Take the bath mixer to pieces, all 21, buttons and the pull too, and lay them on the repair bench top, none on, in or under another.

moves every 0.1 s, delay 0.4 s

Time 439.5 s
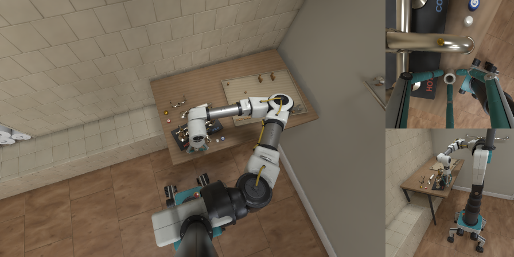C569 R507757319500600500517500401037t500475699i522513700m478513699e592670338

R499486499
R499471499t500496500i503502499m497502500
R499455500500499500500e506477500
R499441503500498500500i503502500e507469500
R500433507500497500500e507465499
R500431515500496500500e509466497
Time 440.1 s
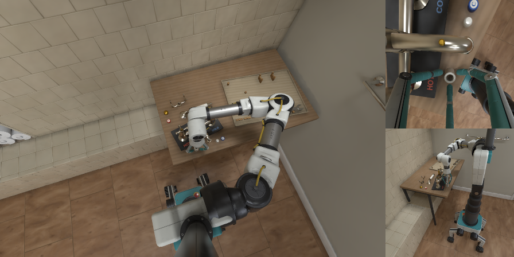C569 R507753319500600500516500401040t500473699i523513700m477513699e593669338

R501433523500495500500e508469496
R501439535500493500500e508474495
R502448545500491499500e509477495
R502460552500490499500e507485496
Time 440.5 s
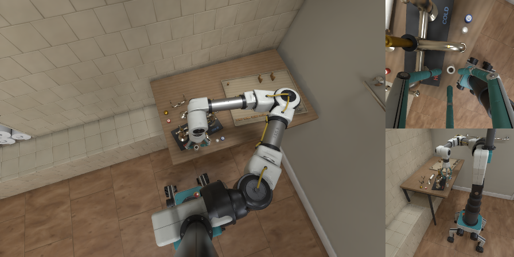C569 R507733321500600500519500402046t500470699i526515699m475515699e594658339

R503476553500489499500e505492497
R502490545500490500500
R501500533501492500500
R501504519501495500500
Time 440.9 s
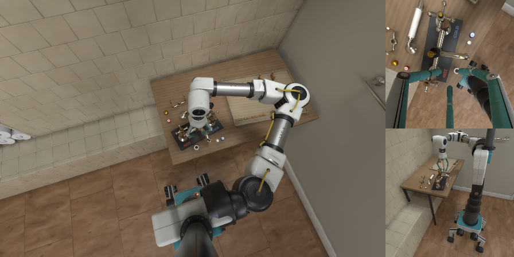C569 R508715335500600500528500404046t500470699i526515699m475515699e596650338

hold
hold
hold
hold
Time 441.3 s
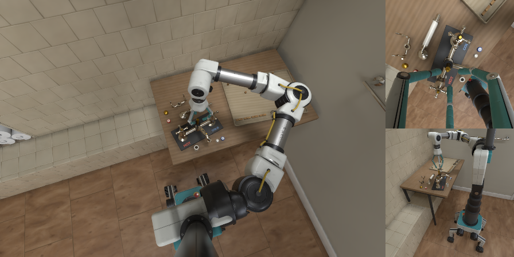C570 R509713348500600499538499407046t500470699i526515699m475515699e596650337

R498507498
R498518499
R499534499
R499545499
R500545498
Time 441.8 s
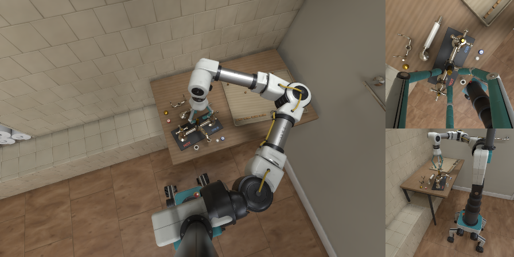C569 R509714349500600500538500408046t500470699i526515699m475515699e596650337

R500538498
R499526499
R499517499
R499509499
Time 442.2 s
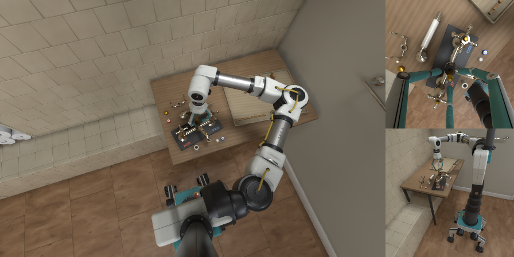C569 R509727349500600500538500408046t500470699i526515699m475515699e596656337

hold
hold
hold
Rt500505500i495497500m504497500
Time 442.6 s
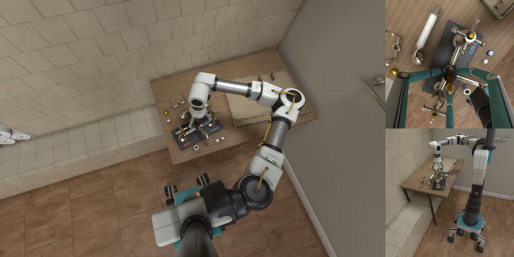C570 R509735349500600500538500408046t500470699i526515699m475515699e596659337

Rt500511500i491495500m509495500
Rt500503499i496497499m504498499
Rt500505499i493496498m507496498
Rt500504499i493496498m506496498
Rm506496499
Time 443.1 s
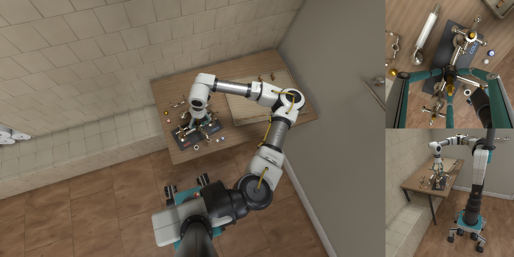C569 R509735349500600500538500408040t500473699i523513700m477513699e596659337

R499498499t500504499
R499496499m506497499
R499495498i494497498
R499494498i495497499m505497499
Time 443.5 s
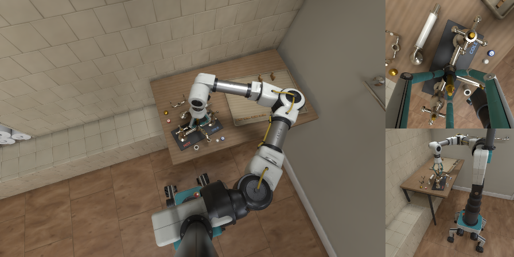C569 R509735349500600500538500408030t500478699i519511699m482511698e596659337

R500495498t500502500m504497499
R500496499i495498499
hold
Rt500503499
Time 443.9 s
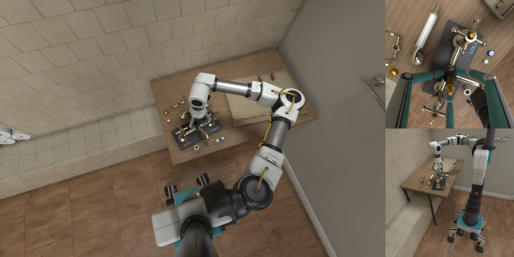C569 R508734349500600500538500408030t500478699i519511699m482511699e596659337

hold
hold
R499495499
R499489499
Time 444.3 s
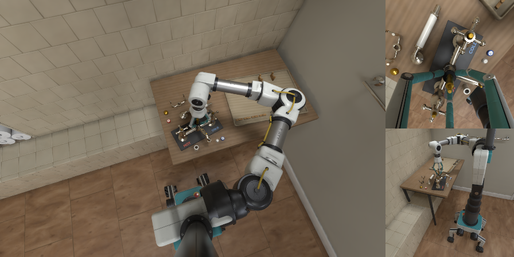C569 R509733349500600500538500408030t500478699i519511699m482510699e596659337

R499480499
R499471498e503486499
R499460498
R500453498
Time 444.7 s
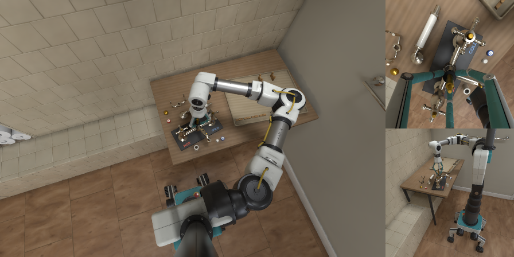C569 R509733349500600500538500408030t500478699i518511699m482510699e596658337

R505456499
R513466499
R530482498500501500500
R546496497
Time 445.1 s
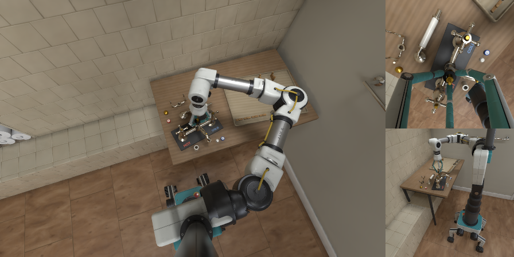C570 R509723348500600500538500408030t500478699i518511699m482510699e596653337

R558510497500502500500i496497499m505498499
R562520497500502499500
R560529497499502499500
R557535497499502499500
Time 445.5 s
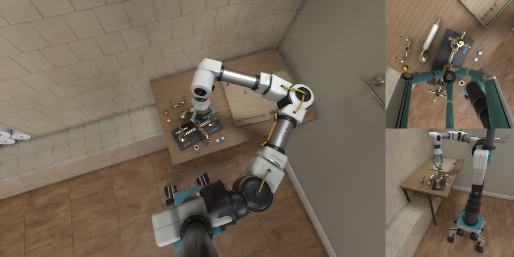C570 R515713348500600500538500407030t500478699i518511699m482510699e604650333

R552542497
R547547497
R541554497501501500500
R534558497
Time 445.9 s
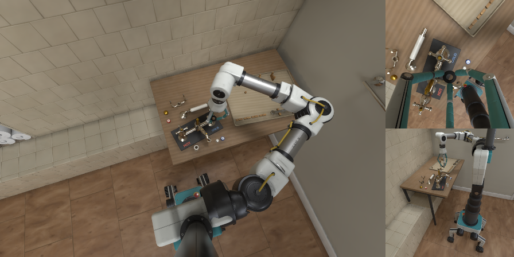C569 R534720348500600500536500407030t500478699i519510699m482511699e620654318

R525560497501501500500
R517558498e506506490
R510550499500501499500m505497498
R505540499i495498499m506497498
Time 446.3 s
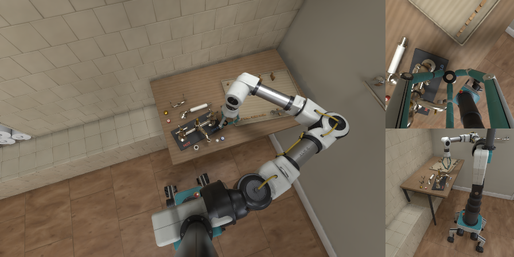C569 R550736348500600500535500406030t500478699i519510699m482511699e629658306

R502528499t500504499i494497498
R500519499t500503500i495498499m504497499
R499509499
hold
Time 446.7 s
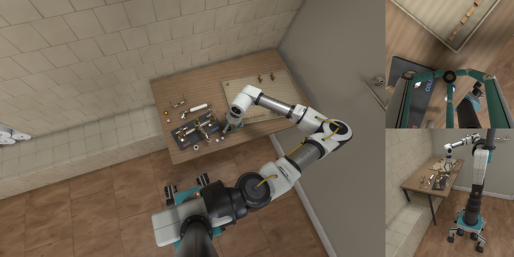C569 R556755348500600500534499406030t500478699i519510699m482511699e629660305

R499500499501500501500t500503499
hold
hold
hold
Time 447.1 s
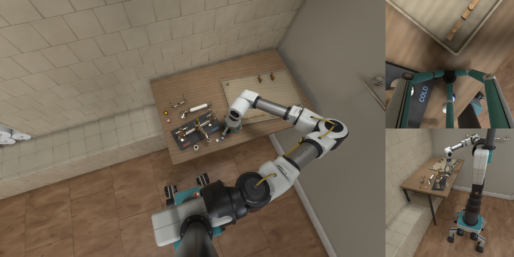C569 R556762348501600500533499406030t500478700i519510699m482510699e629662306

Rt500501499i498499499m503499499
Rt500500501i500499500m500500501
R500498499t500499500i501500500m499500500
Rt500498500i501501500m498501500
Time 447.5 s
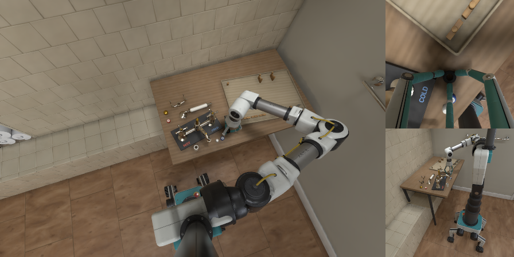C569 R556762348500600500533500406030t500478699i519511699m482510699e629662306

Ri502502500
Rt500497500i503502500m497502500
Rt500496500i504503500m496503500
Ri503502500m496502500
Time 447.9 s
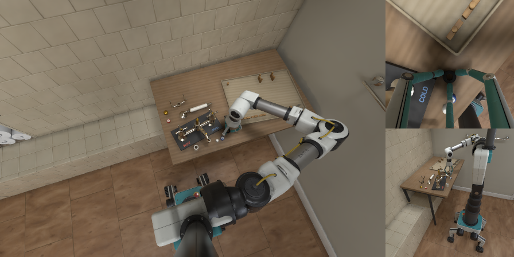C569 R556762348500600500533500406033t500476699i520511700m480511700e629661305

hold
hold
hold
hold
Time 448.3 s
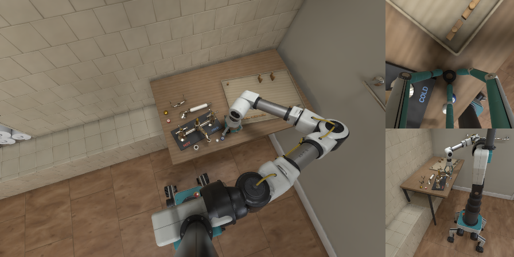C569 R556762348500600500533500406043t500472699i524514700m476514700e629661305

R499495499
R499488499
R499474499
R499458498
R497445498t500498500i502501500m498501500
R494438499500499500500
R484437499499497499500m499501500
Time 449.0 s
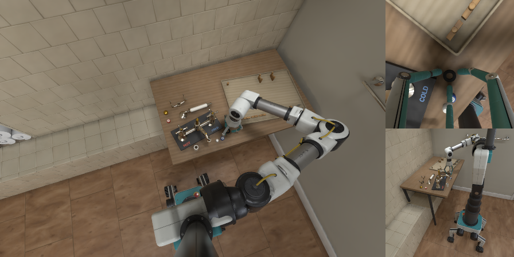C569 R556760348500600500533500406044t500471699i524514700m475514700e630661305

R473440500499495499500
R460446500499494499500e481491531
R452453500500494500500e472490538
R446458500500493500500e467488542
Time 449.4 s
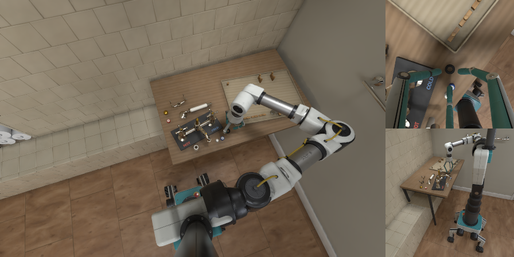C569 R555743348499600501534501406048t500470699i526515700m474515700e631657303

R442463500500493500500
R439467500500493500500
R438472500500493500500
R440478500500493500500
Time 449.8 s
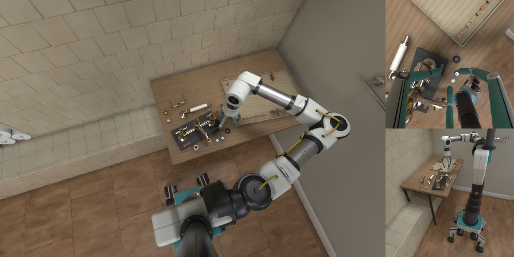C569 R543725348500600500540500408048t500469699i526515700m474515700e622654315

R445485500500493500500
R456493500500494500500
R470500500500495500500
R484503499
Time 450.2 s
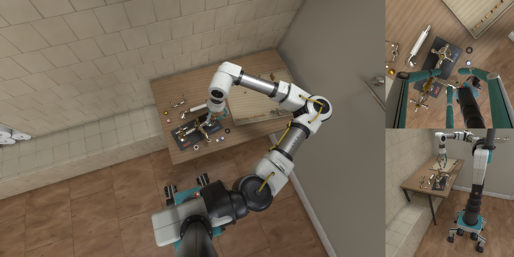C569 R523715349500600500547500412048t500469699i526515700m474515700e606651331

hold
R498501498
hold
hold
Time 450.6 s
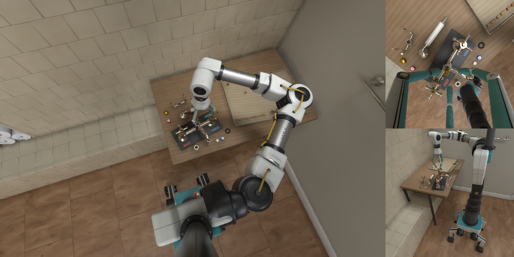C570 R510713349501600500553499415048t500469699i526515700m474515700e596651338

hold
R499505499500496500500
R499512499500494500500
R499526499500493500500
R500537499e506513497
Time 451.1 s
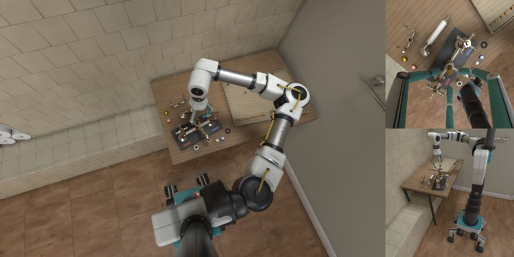C569 R509714349500600500554500416048t500469699i526515700m474515700e596651338

R500544499
R500544499501499500500
R499537498
R499529498
